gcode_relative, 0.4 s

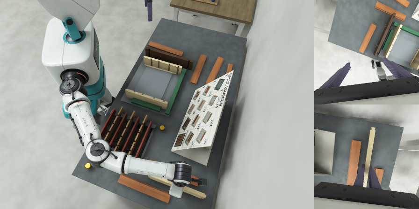R 436 -643 51, 0 0 -100, -49 -87 0, 14. L 441 290 293, 0 0 -100, 0 -100 0, 128. Base. Camera 326 -767 1021, 8 50 -86, 99 -15 0

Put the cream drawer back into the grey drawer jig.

T1 G91 G1 X-2.6 Y1.7 Z53.8 A0.0 B0.0 C0.0 S0.3
